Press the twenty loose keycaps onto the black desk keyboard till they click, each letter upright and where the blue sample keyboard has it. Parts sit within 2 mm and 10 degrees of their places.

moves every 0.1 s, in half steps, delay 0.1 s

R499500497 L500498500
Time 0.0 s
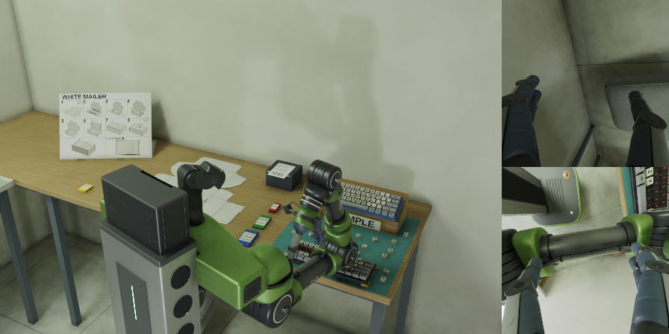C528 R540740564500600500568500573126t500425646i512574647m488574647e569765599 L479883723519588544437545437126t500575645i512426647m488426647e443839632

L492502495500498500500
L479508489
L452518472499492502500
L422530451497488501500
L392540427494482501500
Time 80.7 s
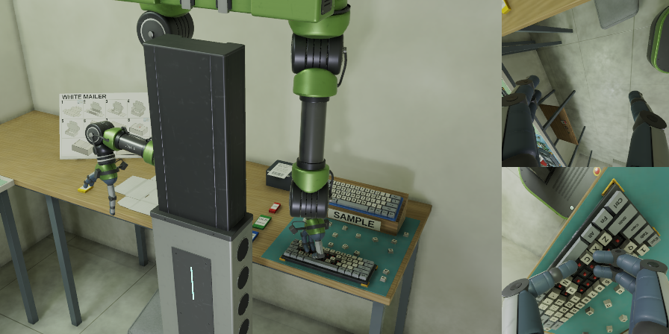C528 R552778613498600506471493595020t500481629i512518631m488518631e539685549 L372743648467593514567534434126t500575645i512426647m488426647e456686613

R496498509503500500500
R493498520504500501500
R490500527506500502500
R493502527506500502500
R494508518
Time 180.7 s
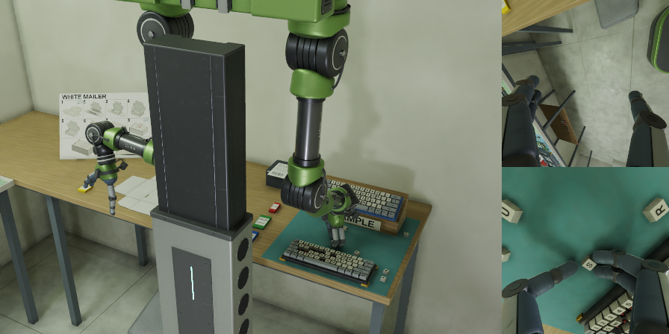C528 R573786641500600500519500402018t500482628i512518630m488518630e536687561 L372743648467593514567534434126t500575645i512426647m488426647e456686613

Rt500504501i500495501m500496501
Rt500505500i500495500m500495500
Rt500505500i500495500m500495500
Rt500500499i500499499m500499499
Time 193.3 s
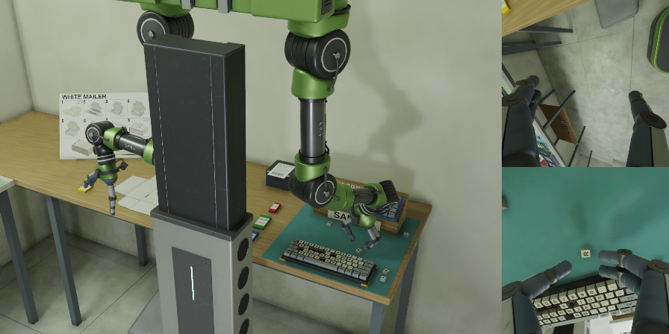C528 R593777628500600500574500432034t500474629i512525630m488524630e543687569 L372743648467593514567534434126t500575645i512426647m488426647e456686613

hold
hold
hold
R498498499500488500500
R498498499500474500500
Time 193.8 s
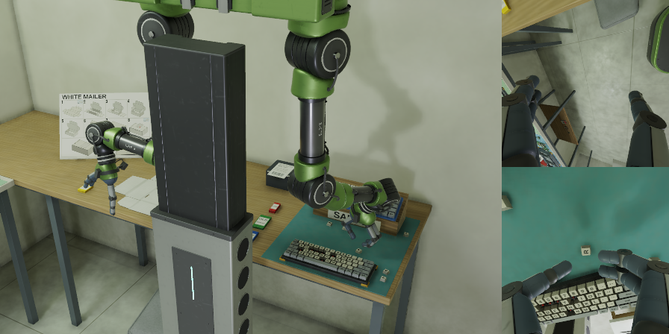C528 R593776628500600500574500432034t500474629i512525630m488524630e542687569 L372743648467593514567534434126t500575645i512426647m488426647e456686613

R498500499500448500500
R498500499500426500500
R496500499500408500500
R496500499500404500500
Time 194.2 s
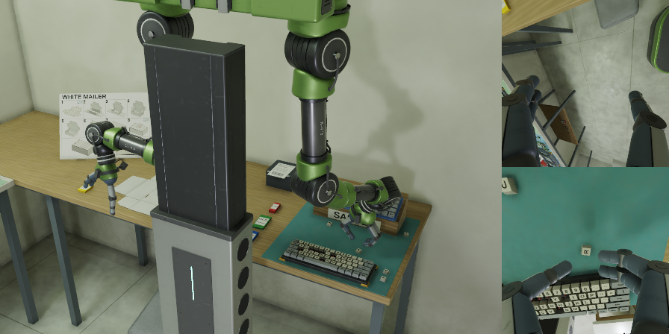C528 R593776628500600500587500451034t500474629i512525630m488524630e545687571 L372743648467593514567534434126t500575645i512426647m488426647e456686613

R496502499500420500500
R496502499499442502500
R498500499499466502500
R498500499
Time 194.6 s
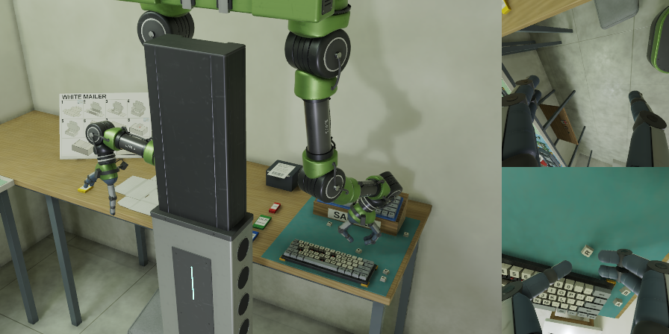C528 R592777628500600500600500496034t500474629i512525630m488525630e550686576 L372743648467593514567534434126t500575645i512426647m488426647e456686613

hold
hold
hold
hold
hold
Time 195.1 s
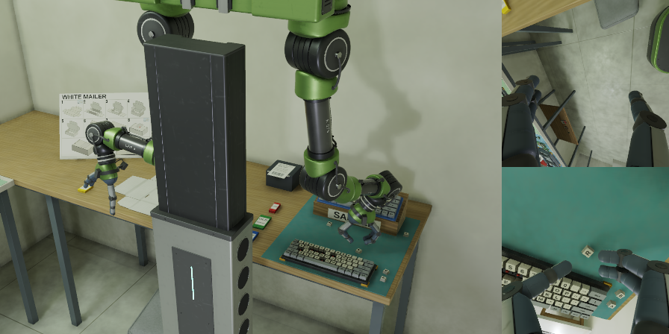C528 R592777628500600500600500503034t500474629i512525630m488524630e551686577 L372743648467593514567534434126t500575645i512426647m488426647e456686613

R498512499t500501500
R498526499501502498500t500503499i500498500m500498500
R500540497t500505500i500495500m500495500
R500544497
R500538497t500500501i500500501m500500501
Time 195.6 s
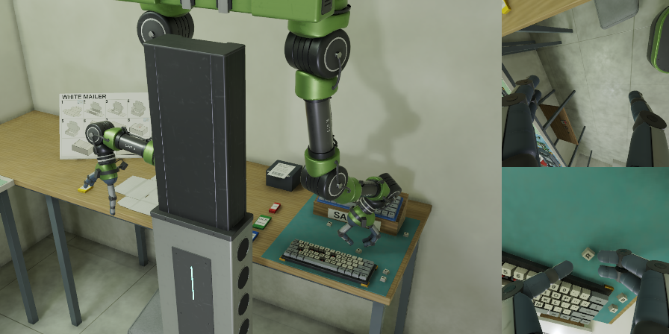C528 R592780628500600500600500502030t500476629i512523630m488523630e552686578 L372743648467593514567534434126t500575645i512426647m488426647e456686613

R498530499t500503499i500498500m500498500
R498518499t500502500
Rt500502499
Rt500504499i500497499m500497499
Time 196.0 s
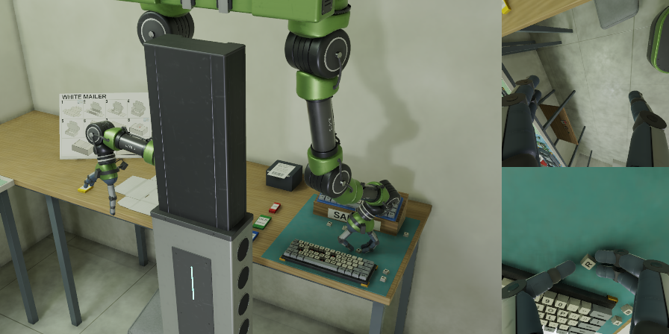C528 R592786628500600500600500502024t500479629i512520631m488520631e554685580 L372743648467593514567534434126t500575645i512426647m488426647e456686613

Rt500501500i500499500m500499500
Rt500503499i500498499m500498499
Rt500504501i500496500m500496500
Rm500496501
Rt500503501i500496501m500496501
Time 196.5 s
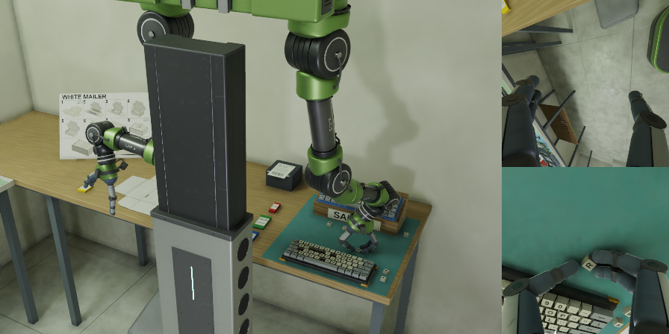C528 R592786628500600500600500502016t500484629i512517630m488517630e554685580 L372743648467593514567534434126t500575645i512426647m488426647e456686613

Rt500504501i500496501m500496501
Rt500505500i500495500m500495500
Rt500501500i500499500m500499500
Rt500502498i500498498m500498498
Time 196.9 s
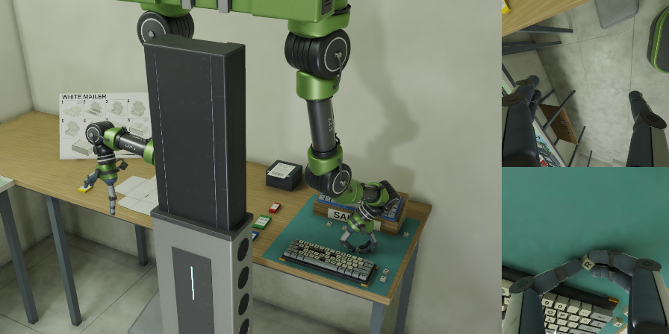C528 R592786628500600500600500502010t500486630i512514631m488514632e554685580 L372743648467593514567534434126t500575645i512426647m488426647e456686613

Rt500504496i500497497m500497497
Rt500504497i500497498
Ri500496498m500496498
Rt500503499
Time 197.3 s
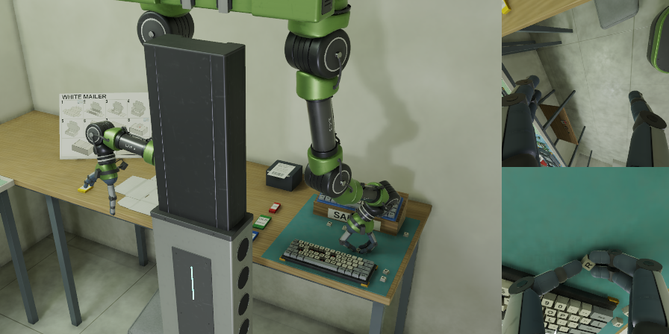C528 R592786628500600500600500502009t500487628i512514631m488514631e554685580 L372743648467593514567534434126t500575645i512426647m488426647e456686613

hold
hold
R501494498
R501490498499502502500
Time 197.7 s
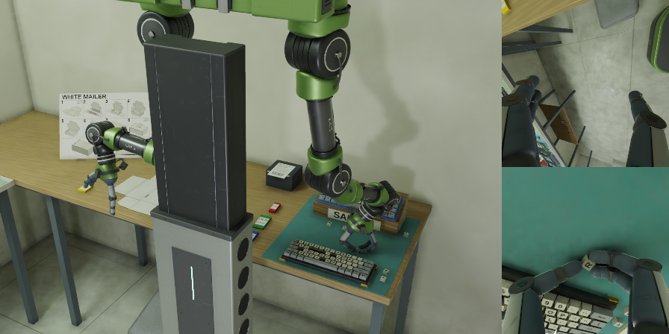C528 R592786628500600500600500502009t500487628i512514631m488514631e554685580 L372743648467593514567534434126t500575645i512426647m488426647e456686613

R501478498
R500468500500506500500
R498458499501518498500
R498454499501534498500
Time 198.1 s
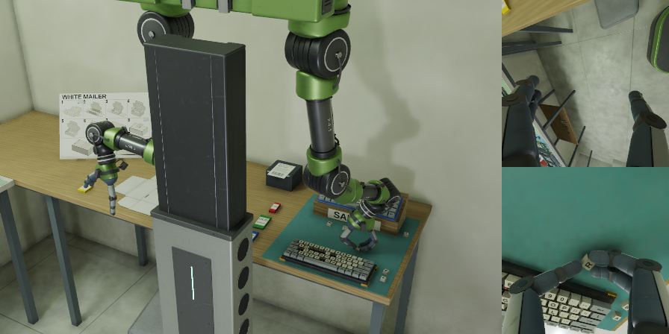C528 R592783628500600500600500500009t500487628i512514631m488514631e553686579 L372743648467593514567534434126t500575645i512426647m488426647e456686613

R491460496500552497500
R481468496500564497500
R459482492500572497500
R437490489500576497500
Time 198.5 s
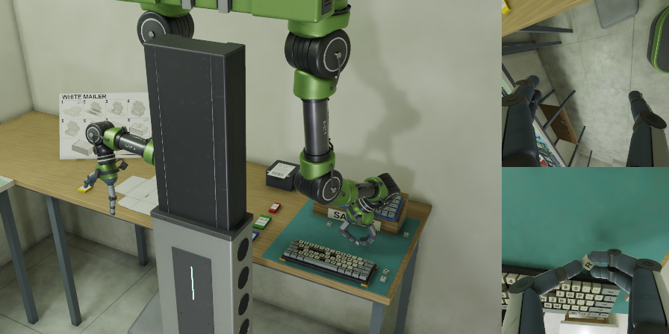C528 R591776628502600499596498472009t500487628i512513631m488514631e547687573 L372743648467593514567534434126t500575645i512426647m488426647e456686613

R416496486498580496500
R403498484498580496500
R396498484498580496500
R394498483500578497500
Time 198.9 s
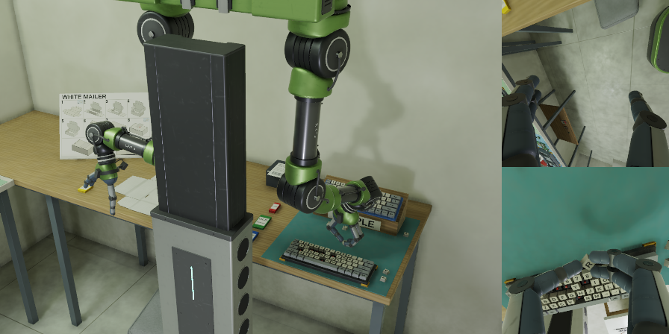C528 R578776626503600496575495434009t500488628i512513630m488513631e535687562 L372743648467593514567534434126t500575645i512426647m488426647e456686613

R398498483500576497500
R407500485498570499500
R428500487498556499500
R449500492500540500500
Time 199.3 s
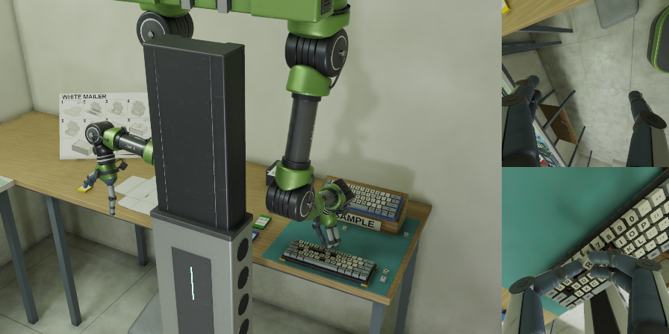C528 R562776624503600493541493409008t500488628i512513630m488513631e526683546 L372743648467593514567534434126t500575645i512426647m488426647e456686613

R471500496
hold
hold
hold
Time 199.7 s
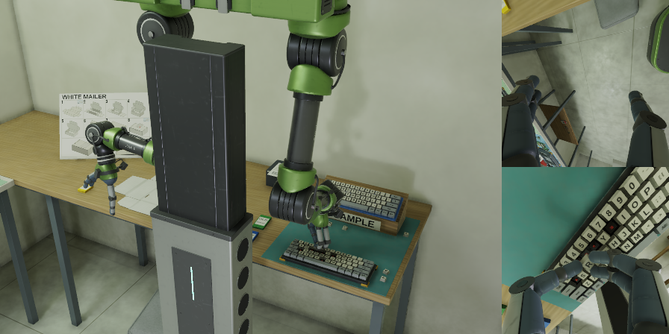C528 R557776623502600493529493405008t500488628i512513630m488513631e527682540 L372743648467593514567534434126t500575645i512426647m488426647e456686613

hold
Rt500502500i500496498m500496498
hold
hold
R498504499
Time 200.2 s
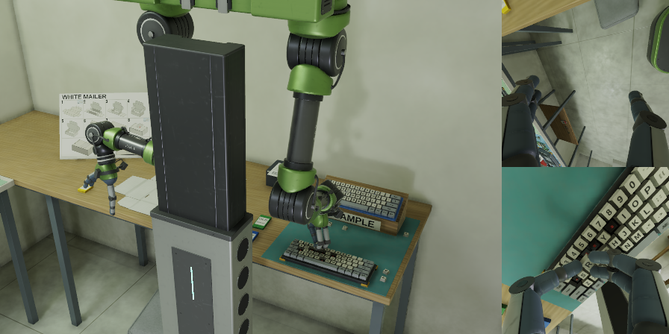C528 R557776623502600493529493405009t500487629i512513630m488513631e527682540 L372743648467593514567534434126t500575645i512426647m488426647e456686613

R498510499
R500514500
R500516500
R500516500
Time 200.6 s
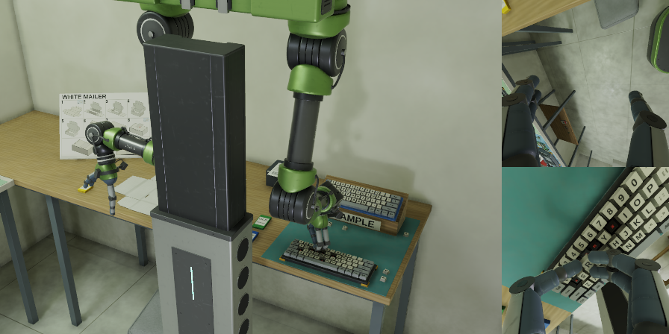C528 R556777623502600493529493405008t500487629i512512630m488512630e528682540 L372743648467593514567534434126t500575645i512426647m488426647e456686613

R500512500i500498499
Rt500501500i500499500m500499500
Rt500499500i500501500m500501500
Rt500498500i500502500m500502500
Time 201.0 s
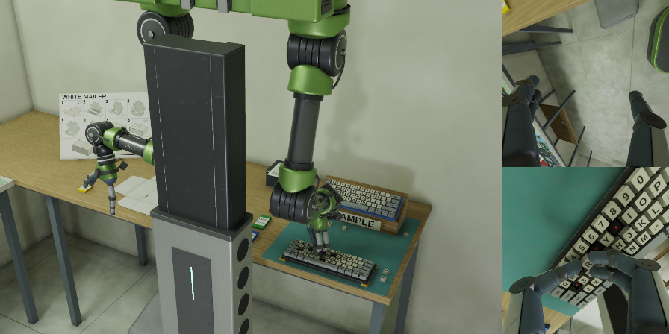C528 R556779623502600493529493405008t500487630i512512630m488512630e528682541 L372743648467593514567534434126t500575645i512426647m488426647e456686613

Rt500496500i500504500m500504500
Rt500495500i500505500m500505500
hold
Ri500503500m500504500
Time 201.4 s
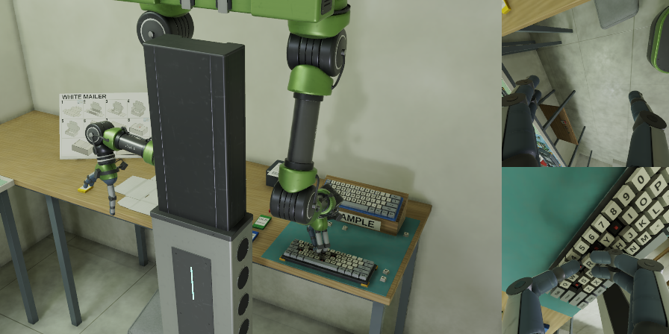C528 R556779623502600493529493405015t500483630i512516630m488516630e528682541 L372743648467593514567534434126t500575645i512426647m488426647e456686613

Ri500502500
R501494498i500502500
R501490498
R501490498
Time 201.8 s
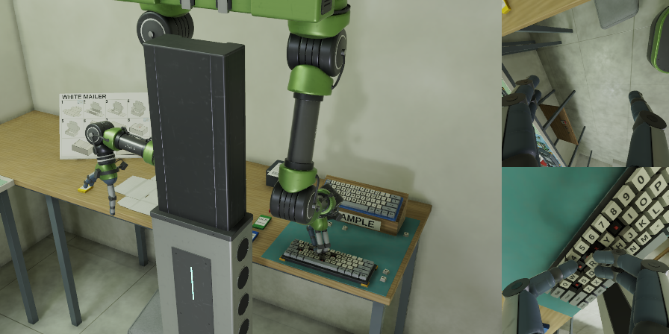C528 R556779623502600493529493405021t500481630i512519630m488519630e528682541 L372743648467593514567534434126t500575645i512426647m488426647e456686613

hold
hold
Ri500499500m500499500
hold
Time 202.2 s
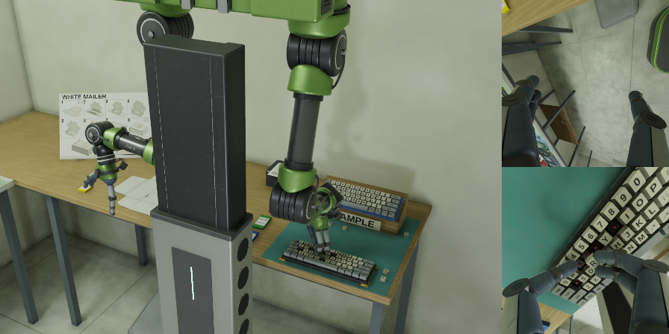C528 R556778623502600493529493405021t500481630i512519630m488519630e528682540 L372743648467593514567534434126t500575645i512426647m488426647e456686613

hold
R500498500m500499500
R500494500i500499500
R502488504m500499500
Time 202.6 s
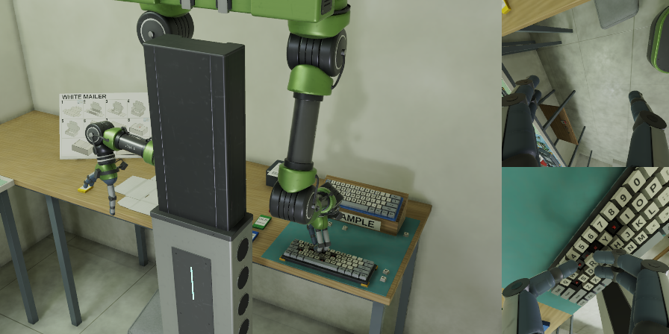C528 R557778623502600493529493405020t500481630i512519630m488518630e528682540 L372743648467593514567534434126t500575645i512426647m488426647e456686613

R509484511
R524482535503500500500
R542484565506500502500i500499499
R561504593508500503500
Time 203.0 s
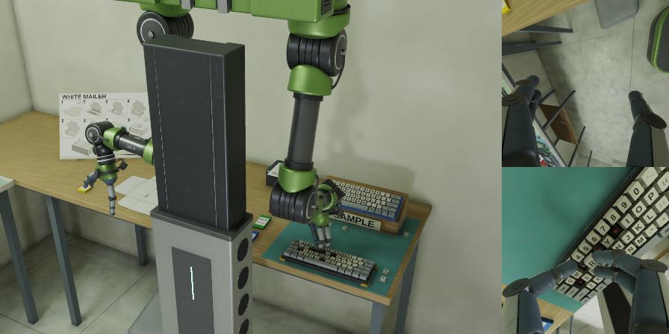C528 R559775626502600494529494405020t500481630i512518630m488518630e528682541 L372743647467593514567534434126t500575645i512426647m488426647e456686613

R572524609508500503500i500500499
R566538597508500503500
R549538572506500502500t500496500i500504500m500504500
R528528540t500488499i500515500m500515500
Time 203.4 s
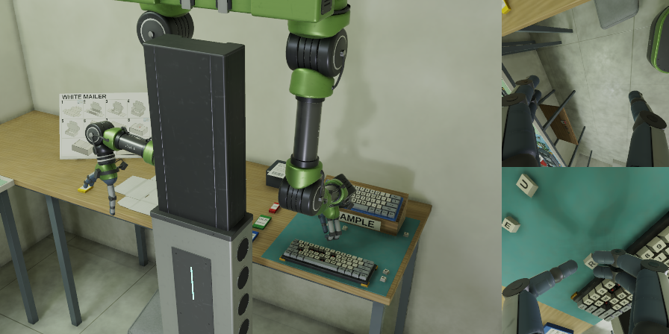C528 R569779642500600498529498404020t500481630i512518630m488518630e534686557 L372743648467593514567534434126t500575645i512426647m488426647e456686613

Rt500480509i500527510m500527510
Rt500483509i500527511m500527510
Ri500521509m500521508
Ri500512504m500512503
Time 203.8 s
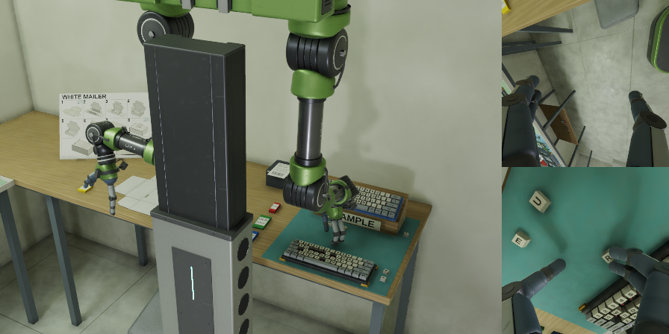C528 R571782646500600499529499404064t500462638i512544640m488544639e538687563 L372743648467593514567534434126t500575645i512426647m488426647e456686613

R500498500i500497501m500498501
R500488500i500491499m500491499
R501476498t500504494i500487495m500487495
R500466497t500505494i500490494m500489494
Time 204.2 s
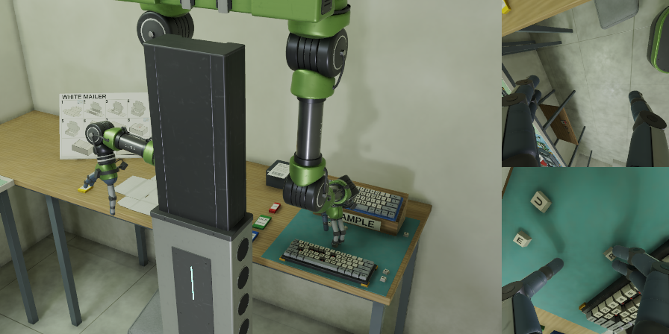C528 R571781646500600499529499404066t500460639i512544641m488544640e538687563 L372743648467593514567534434126t500575645i512426647m488426647e456686613

R501462498t500508492i500489491m500489491
R500464500t500510495i500487493m500487494
R498468499t500501499i500499500m500499500
Rt500502498i500499500m500499500
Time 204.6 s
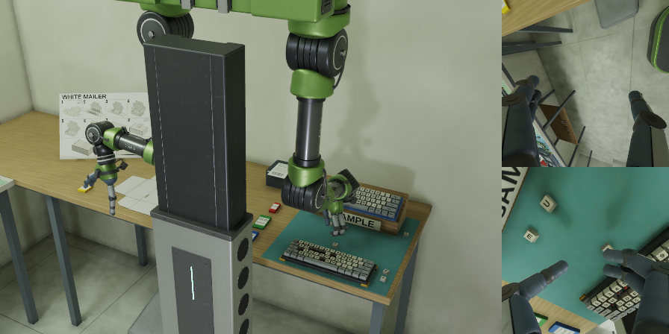C528 R571775646500600500529500404042t500470630i512529632m488529632e537687561 L372743648467593514567534434126t500575645i512426647m488426647e456686613

R500488497t500504499i500497499m500497499
R501496498t500503498i500503501m500497497
Rt500504498i500502501m500496497
Rt500502500i500497498m500497499
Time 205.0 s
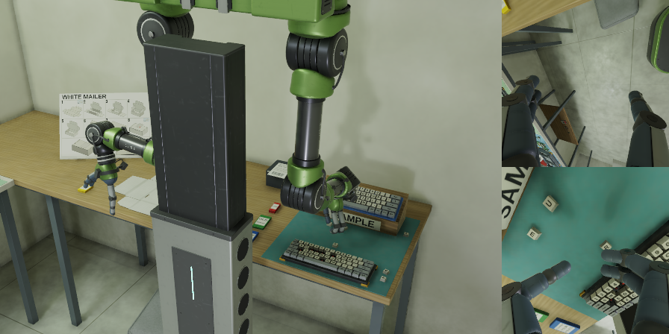C528 R571773646500600499529499404039t500472629i512530633m488527631e536687560 L372743648467593514567534434126t500575645i512426647m488426647e456686613

Ri500498497
hold
Ri500499499m500500501
R500498497501494498500i500496499
R501498496501482498500i500496500
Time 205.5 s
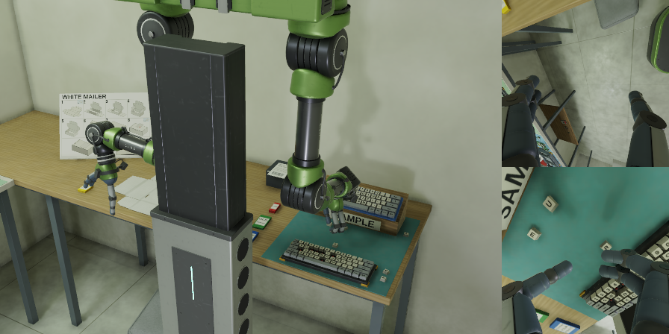C528 R571773646500600499529499404036t500474629i512528631m488525631e536687560 L372743648467593514567534434126t500575645i512426647m488426647e456686613

R503500490500458500500
R505500484502430501500
R504500478502406501500
R503498475502390501500
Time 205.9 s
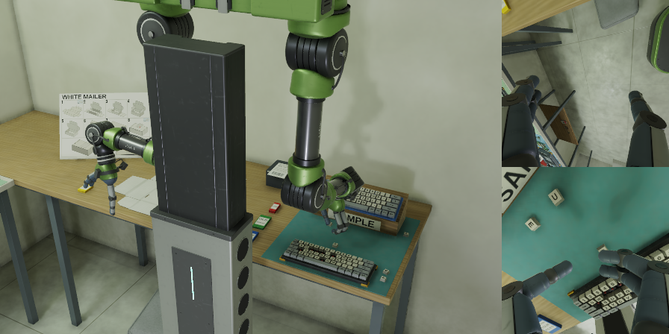C528 R572773644501600500553499415034t500474629i512525631m488526631e537687561 L372743648467593514567534434126t500575645i512426647m488426647e456686613

R504498474502380501500
R504498474499376502500
R504502474499378502500
R504506474499384502500
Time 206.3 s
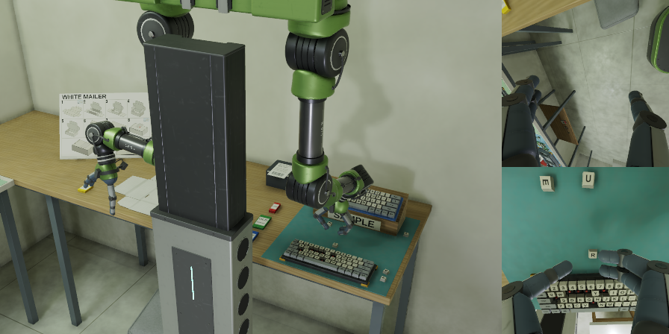C528 R573773640501600501594499465034t500474629i512525631m488526631e540687567 L372743648467593514567534434126t500575645i512426647m488426647e456686613

R504512478498402503500
R503518482498426503500
R501516488499452502500
hold
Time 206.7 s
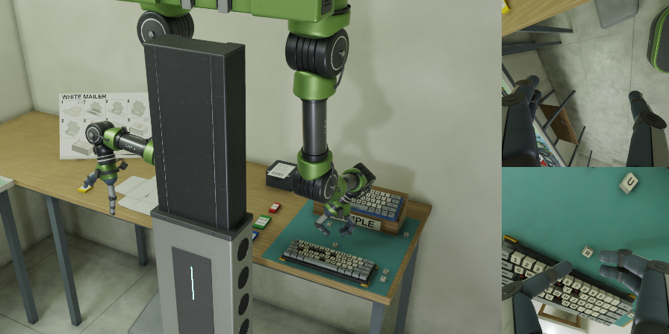C528 R573776637499600501599500517034t500474629i512525631m488526631e545687574 L372743648467593514567534434126t500575645i512426647m488426647e456686613

R501504496
hold
hold
hold
hold
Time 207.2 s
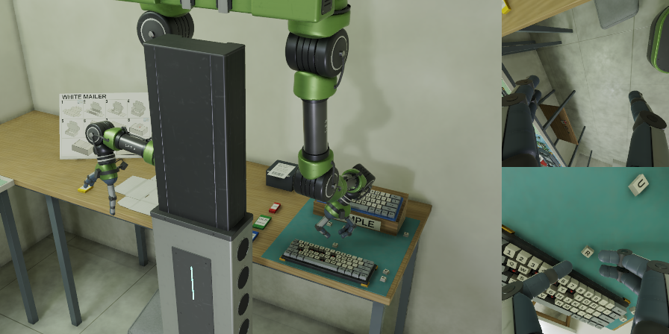C528 R573777636499600501597500524034t500474629i512525631m488526631e546687575 L372743648467593514567534434126t500575645i512426647m488426647e456686613

R500514497498500499500m500499499
R500528497498502499500t500502499i500498499m500498499
R500540497t500503500i500497500m500496500
R498544499t500505500i500495500m500495500
R498538499i500495500m500495500
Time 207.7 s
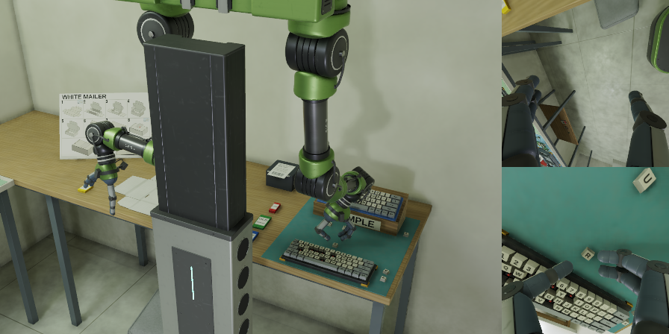C528 R573780636500600500597500524031t500476629i512524630m488524630e547686577 L372743648467593514567534434126t500575645i512426647m488426647e456686613

R498530499t500502500i500499500m500499500
R500518497t500501500i500498500m500498500
Rt500502499
Rt500500501i500500501m500500501
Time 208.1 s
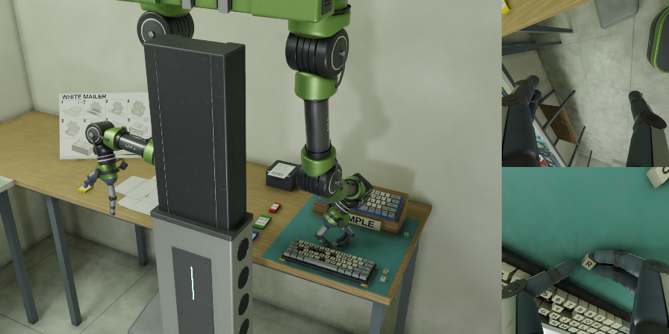C528 R573786636500600500597500523024t500479629i512520630m488520630e549686579 L372743648467593514567534434126t500575645i512426647m488426647e456686613

Rt500502499i500499499m500499499
Rt500502501i500497500m500497500
Rt500505500i500495500m500495500
hold
Rt500505500i500495500m500495500
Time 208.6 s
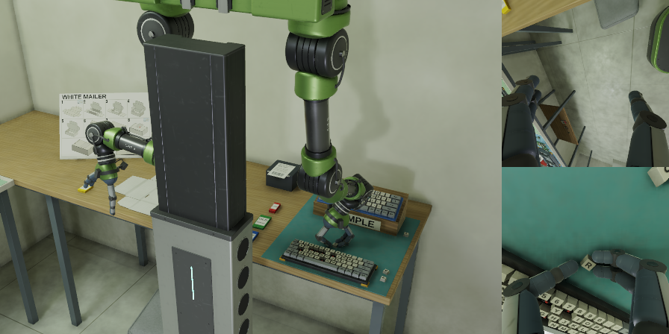C528 R573786636500600500597500523016t500483629i512516631m488517631e549686579 L372743648467593514567534434126t500575645i512426647m488426647e456686613

Rt500505500i500495500m500495500
Rt500505500i500495500m500495500
Rt500501499i500499499m500499499
Rt500502498i500498498m500498498
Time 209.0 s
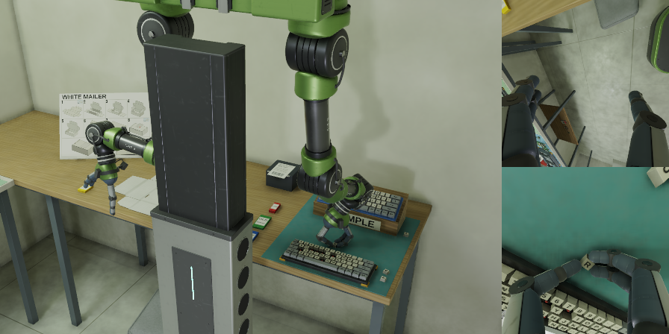C528 R573786636500600500597500523010t500486630i512513632m488513632e549686579 L372743648467593514567534434126t500575645i512426647m488426647e456686613

Rt500504496i500497497m500497497
Rt500504498i500497498
Ri500496498m500496498
hold
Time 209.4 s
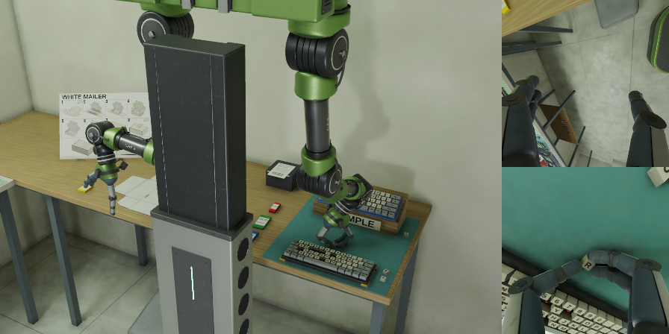C528 R573786636500600500597500523009t500487628i512513631m488514631e549686579 L372743648467593514567534434126t500575645i512426647m488426647e456686613

hold
R498496499
R498492499
R497482498
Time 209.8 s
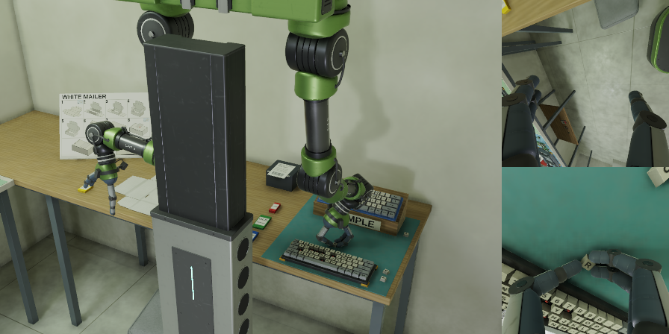C528 R573786636500600500597500523009t500487629i512513631m488513631e549686579 L372743648467593514567534434126t500575645i512426647m488426647e456686613

R493470493500500497500
R475460477501498496500
R453456459502496494500
R430460440503492492500
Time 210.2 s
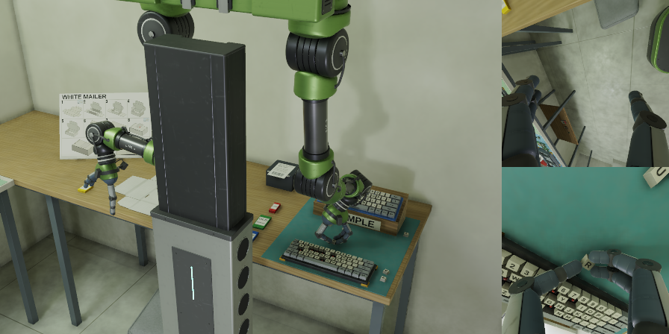C528 R571781635501600500597499524009t500487629i512513631m488513631e546687576 L372743648467593514567534434126t500575645i512426647m488426647e456686613

R416468429503492490500
R424478435501492491500
R442488451502494494500
R467494471
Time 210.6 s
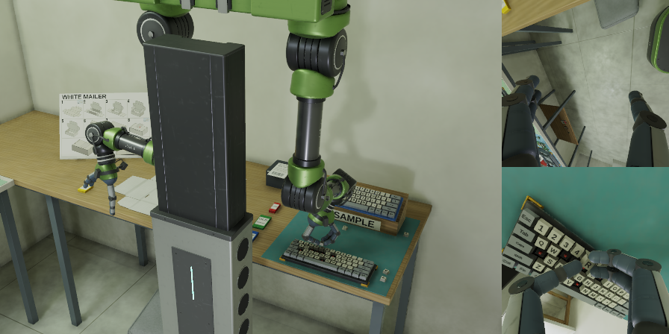C528 R559776625507600501596493528009t500487629i512513631m488513631e536687560 L372743648467593514567534434126t500575645i512426647m488426647e456686613

hold
R495500494
hold
R500500497
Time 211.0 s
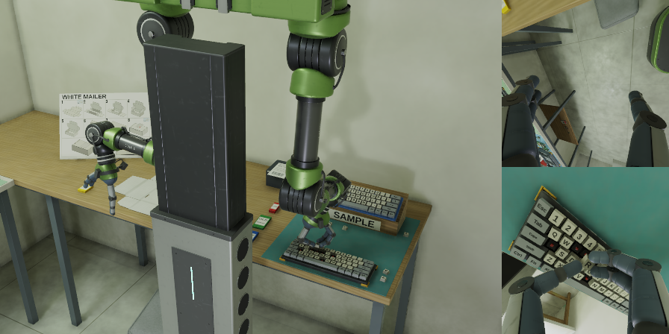C528 R556776622507600502595493529009t500487629i512513631m488513631e534686555 L372743648467593514567534434126t500575645i512426647m488426647e456686613

hold
hold
R500504500
R500510500
